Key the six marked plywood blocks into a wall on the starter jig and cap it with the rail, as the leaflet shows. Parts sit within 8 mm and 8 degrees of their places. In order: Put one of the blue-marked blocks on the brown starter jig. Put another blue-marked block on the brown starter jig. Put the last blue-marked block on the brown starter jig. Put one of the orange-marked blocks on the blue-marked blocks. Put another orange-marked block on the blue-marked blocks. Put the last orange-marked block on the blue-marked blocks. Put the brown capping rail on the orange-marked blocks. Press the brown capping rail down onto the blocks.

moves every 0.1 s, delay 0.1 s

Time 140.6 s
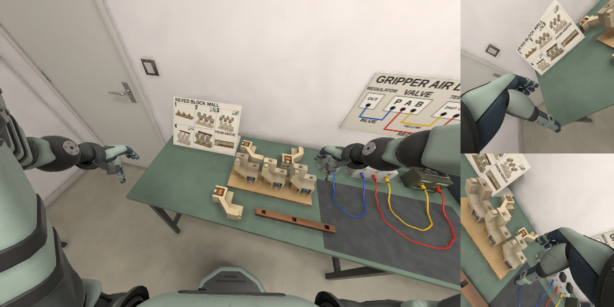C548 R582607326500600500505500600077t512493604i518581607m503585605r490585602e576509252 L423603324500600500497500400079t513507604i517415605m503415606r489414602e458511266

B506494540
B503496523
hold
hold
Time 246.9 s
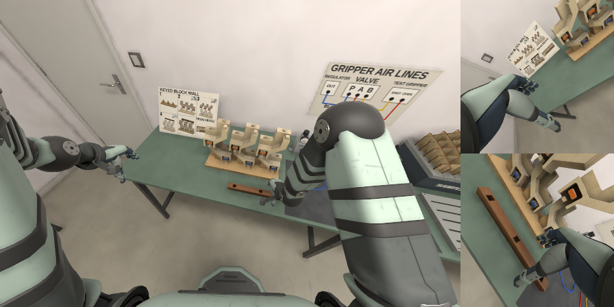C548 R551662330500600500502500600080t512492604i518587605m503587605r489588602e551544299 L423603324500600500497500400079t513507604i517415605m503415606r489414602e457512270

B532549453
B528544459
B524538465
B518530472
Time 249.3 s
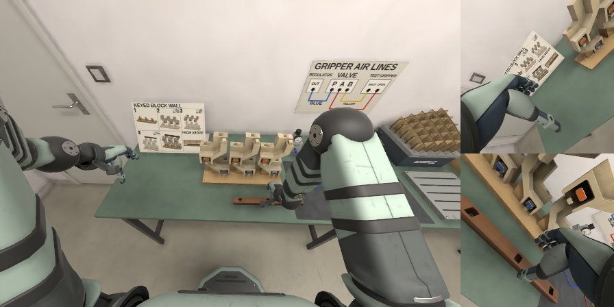C548 R551667330500600500502500600054t513508605i518575606m503576605r489576602e552550301 L423603324500600500497500400079t513507604i517415605m503415606r489414602e459511266

R501509499i500500499
R501508498t500511499i500497500m500497500
R500505498t500499500i500499500m500499500
R500503499500501500500t500498500m500501500
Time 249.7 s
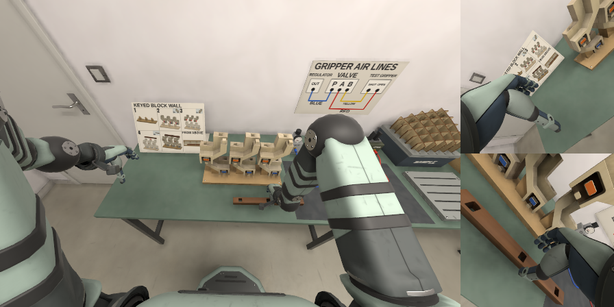C548 R551671330500600500502500600049t513510604i518573606m503572605r489574602e552554302 L423603324500600500497500400079t513507604i517415605m503415606r489414602e459511266

Rm500501500
hold
hold
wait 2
R500502500500500501500
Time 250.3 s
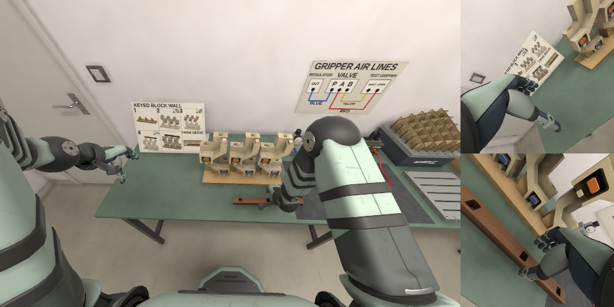C548 R551672330500600500503500600054t513506604i518573606m503573605r489574602e552554302 L423603324500600500497500400079t513507604i517415605m503415606r489414602e459511266

R499504500500500502500
R500506500500500504500
R501507500500500504500
R501508500500499505500
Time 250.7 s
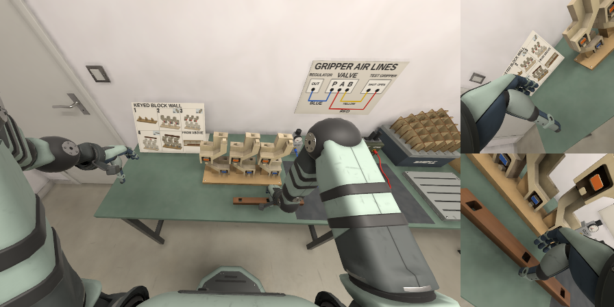C548 R550674330496600500503500600054t513506604i518573606m503573605r489574602e555557303 L423603324500600500497500400079t513507604i517415605m503415606r489414602e459511266

R501509500500499505500
R501509500500500504500
R501509499500500503500
R500508499
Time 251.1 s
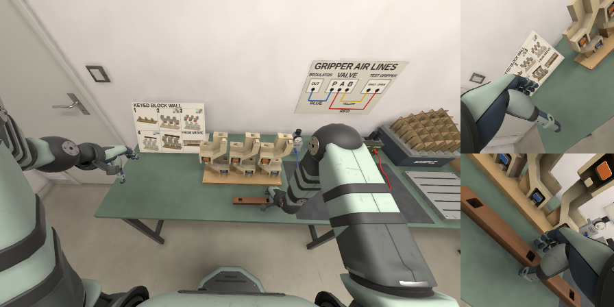C548 R550678331490599500502500600054t513506604i518573606m503573605r489574602e558561304 L423603324500600500497500400079t513507604i517415605m503415606r489414602e458511266

R500507499
R500505499
R500503499
hold
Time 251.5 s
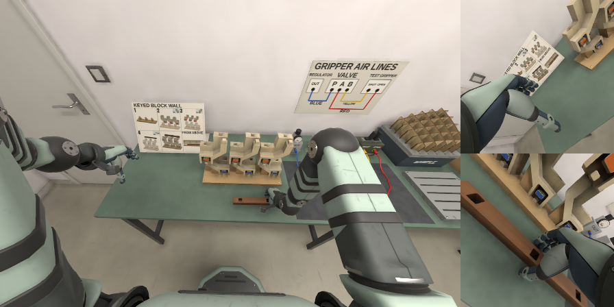C548 R550681331489599500502500600054t513506604i518573606m503573605r489574602e559564305 L423603324500600500497500400079t513507604i517415605m503415606r489414602e459511266

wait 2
Rt500505500i500498500m500496500r500496500
Rt500506500i500496500m500495500r500495500
Rm500495500r500495500
Rt500505500i500496500m500495500r500495500
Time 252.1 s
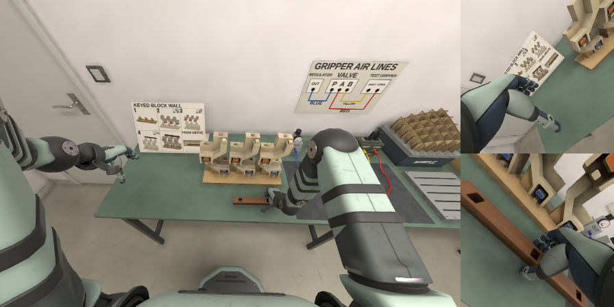C548 R550681331489599500502500600047t513510604i518570606m503569605r489570602e559564305 L423603324500600500497500400079t513507604i517415605m503415606r489414602e459511266

Rt500504500i500496500m500495500r500495500
Rt500504500i500495500m500495500r500495500
Rt500504500i500495500m500495500r500495500
Rt500504500i500495500m500495500r500495500
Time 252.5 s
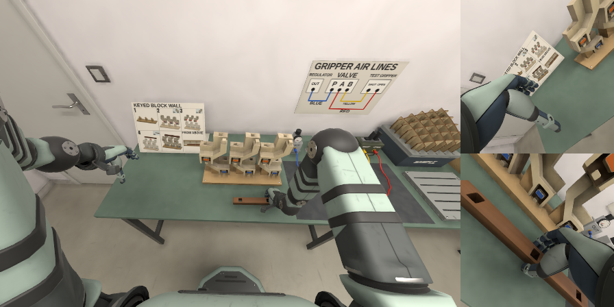C548 R550681331489599500502500600037t513515604i518565606m503563605r489564602e559564305 L423603324500600500497500400079t513507604i517415605m503415606r489414602e459511266

Ri500494500m500495500r500495500
Rt500504500i500494500m500495500r500495500
Ri500494500m500495500r500495500
Rt500504500i500494500m500500499r500495500
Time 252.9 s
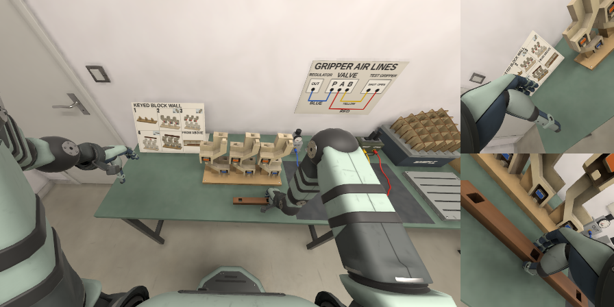C548 R550681331489599500502500600027t513518604i518559606m504558606r489558602e559564305 L423603324500600500497500400079t513507604i517415605m503415606r489414602e459511266

Rt500501500i500498500m500499500r501500500
Rt500507499i500496499m500498499r500499500
Rt501513497i500493498m500495499r500498499
Rt501517496i500491497
Rt501516496
Rt501517495i499490497m500494498
Rt501517496
hold
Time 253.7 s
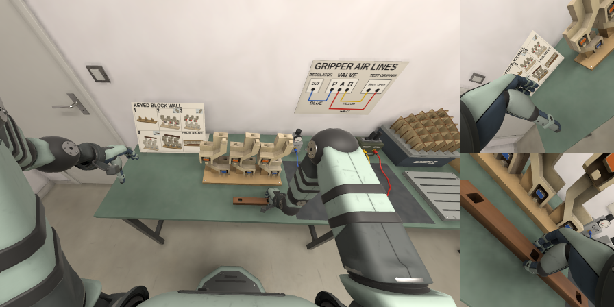C548 R550681331489599500502500600024t513520604i517556605m503556605r489556602e559564305 L423603324500600500497500400079t513507604i517415605m503415606r489414602e459511266

Rt501516496
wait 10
R500499500
hold
hold
hold
R500498498
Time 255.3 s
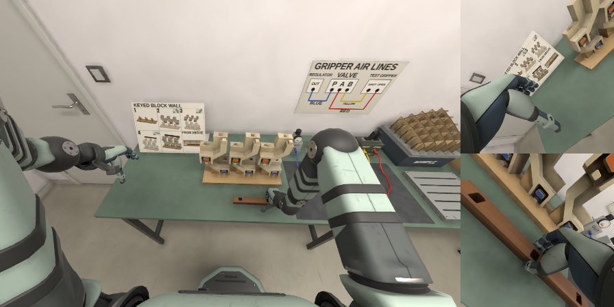C548 R550681331489599500502500600024t513519604i517556605m503556605r489556602e559564305 L423603324500600500497500400079t513507604i517415605m503415606r489414602e458511266

R500497498
R500495499
R500493499
R500491499
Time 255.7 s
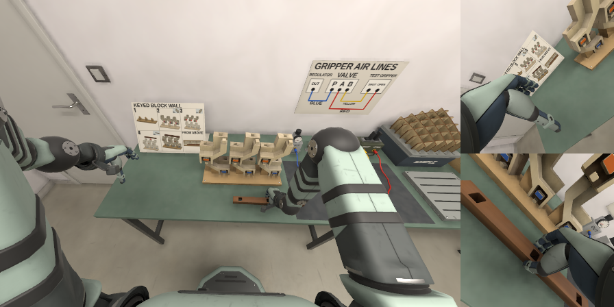C548 R550679331489599500502500600024t513519604i517556605m503556605r489556602e559562305 L423603324500600500497500400079t513507604i517415605m503415606r489414602e458511266

R500491498
R501491499
R501492499
R501495499
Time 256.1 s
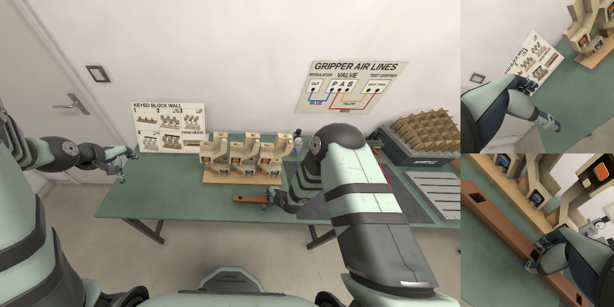C548 R550676330489599500502500600024t513519604i517556605m503556605r489556602e559559304 L423603324500600500497500400079t513507604i517415605m503415606r489414602e459511266

R500497499
hold
hold
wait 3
R500493499
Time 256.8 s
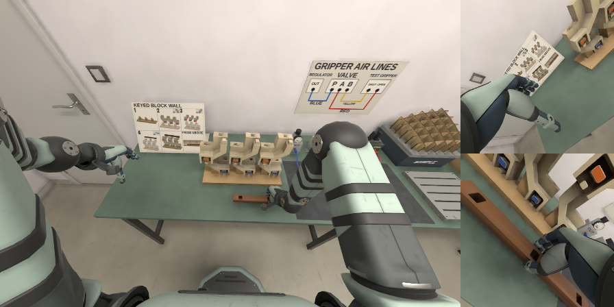C548 R550676330489599500502500600024t513519604i517556605m503556605r489556602e559558304 L423603324500600500497500400079t513507604i517415605m503415606r489414602e459511266

R499486499t500517496
R497479500
R496475500
R496470501
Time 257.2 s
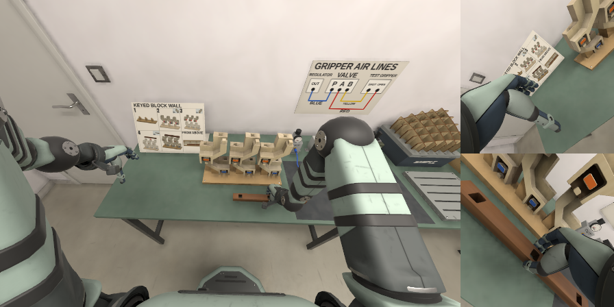C548 R549669331489599500502500600024t513519605i517556605m503556605r489556602e558551301 L423603324500600500497500400079t513507604i517415605m503415606r489414602e458511266

R496468502
R495466503
R494465502
R494466501
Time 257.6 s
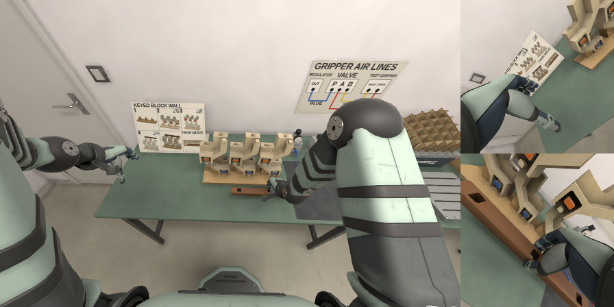C548 R547656332489599500502500600024t513519605i517556605m503556605r489556602e556538294 L423603324500600500497500400079t513507604i517415605m503415606r489414602e458511266

R495467500
R495466500
R495466500
R495466501
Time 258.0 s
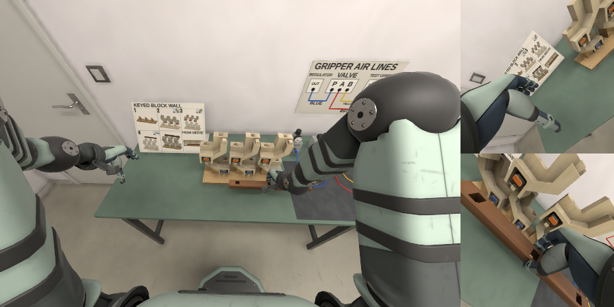C548 R545642333489599500502500600024t513519605i517556605m503556605r489556602e554526285 L423603324500600500497500400079t513507604i517415605m503415606r489414602e459511266

R495466502
R494466503
R493467503500499501500
R493466504
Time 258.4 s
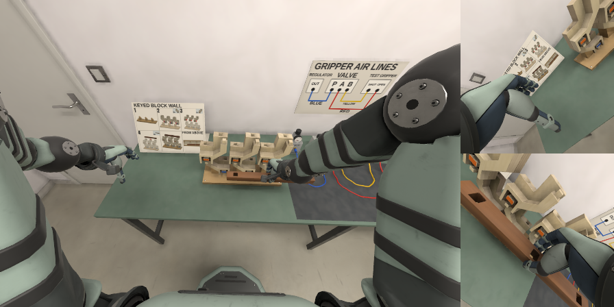C548 R543628334489599500502500600024t513519605i517556605m503556605r489556602e552518274 L423603324500600500497500400079t513507604i517415605m503415606r489414602e459511267

R493465504
R494465504
R494465505
R495466509
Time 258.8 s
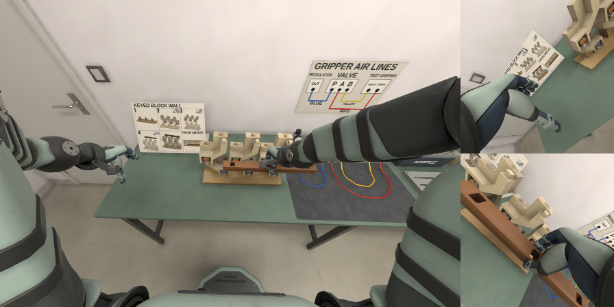C548 R540614336489599500501500600024t513520605i517556605m503556605r489556602e552512264 L423603324500600500497500400079t513507604i517415605m503415606r489414602e459511267

R494468512
R492472515
R491476519
R493483525500499500500
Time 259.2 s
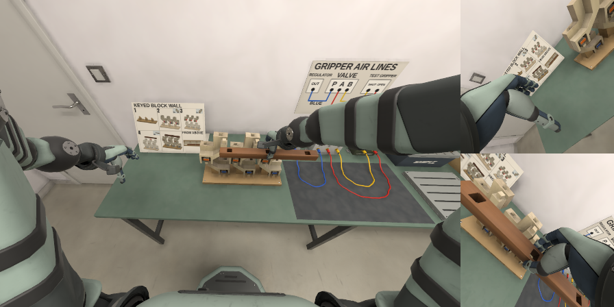C548 R536601342489599500501500600024t513520605i517556605m503556605r489556602e551510261 L423603324500600500497500400079t513507604i517415605m503415606r489414602e459511267

R495492529
R495498530
R494501529
R495505524500500500500
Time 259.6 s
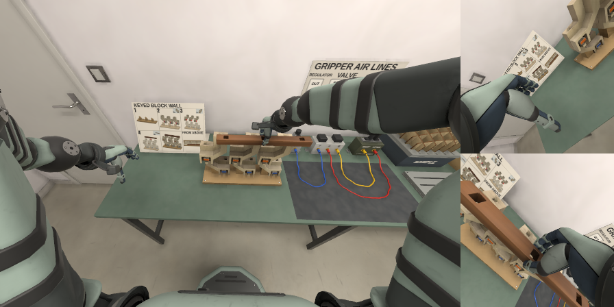C548 R534598355489599499500501600024t513520605i517556605m503556605r489556602e550515270 L423603324500600500497500400079t513507604i517415605m503415606r489414602e459511266

R498508518
R499508512t499517495i501491498
R500505508
R500502503
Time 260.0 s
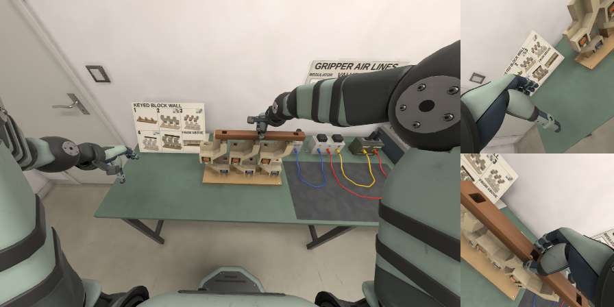C548 R533602362489599499500501600024t512520605i518556606m503556605r489556602e549519276 L423603324500600500497500400079t513507604i517415605m503415606r489414602e459511266

hold
hold
hold
hold
R501499499
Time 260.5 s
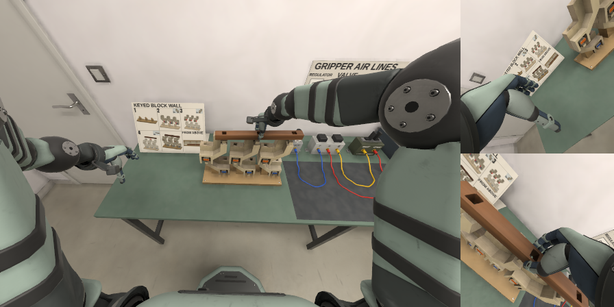C548 R533602363489599499500501600024t512519604i518556606m503556605r489557602e549519276 L423603324500600500497500400079t513507604i517415605m503415606r489414602e459511266

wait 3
Rt501517496
R500500499
hold
R500501499500501500500
R500502499
R500503498500501500500
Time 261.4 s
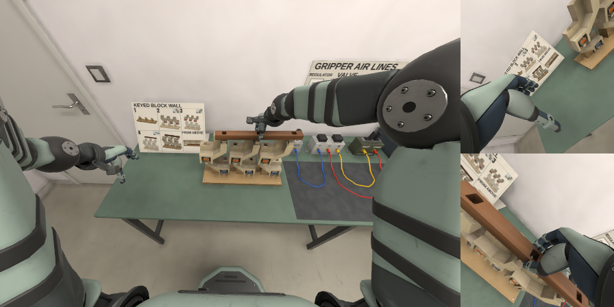C548 R532603363489599499501501600024t512519605i518556606m503556605r489556602e549520277 L423603324500600500497500400079t513507604i517415605m503415606r489414602e459511266

R500503498500501500500
R500503499500501500500
R501502499500501500500
R501502499501501500500
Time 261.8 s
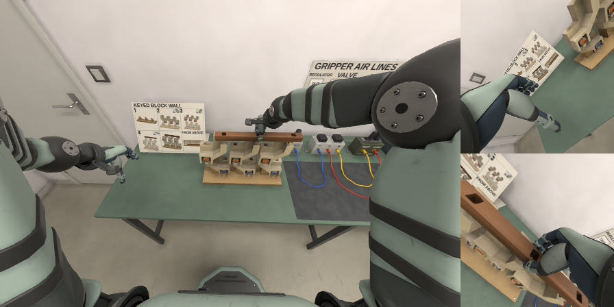C548 R532604363489599499502501600024t512519605i518556606m503556605r489556602e548520277 L423603324500600500497500400079t513507604i517415605m503415606r489414602e459511266

R501501499501501500500t502517495r500499500
R501501499500501500500
hold
hold
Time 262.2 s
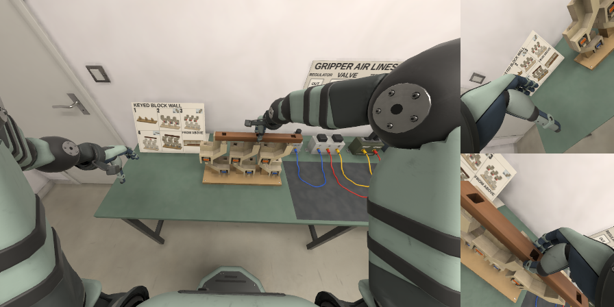C548 R532605363489599499504501600024t513520604i518556606m503556605r489557602e548520278 L423603324500600500497500400079t513507604i517415605m503415606r489414602e459511266

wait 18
R500499498
hold
R500499498
R500499498500499500500
hold
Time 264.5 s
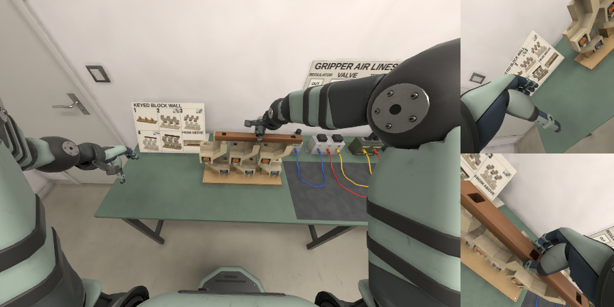C548 R532605363489599499503501600024t513520604i518556606m503556605r489557602e548520278 L423603324500600500497500400079t513507604i517415605m503415606r489414602e459511266

R501499498501498500500
hold
R501499498
hold
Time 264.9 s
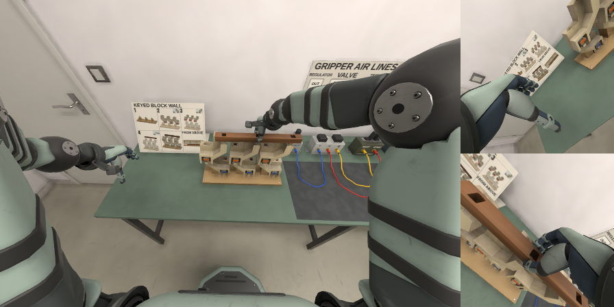C548 R532606363489599500502500600024t513520604i518556606m503556605r489557602e548520277 L423603324500600500497500400079t513507604i517415605m503415606r489414602e459511266

Rt500517495i499490497r501498499
hold
hold
hold
hold
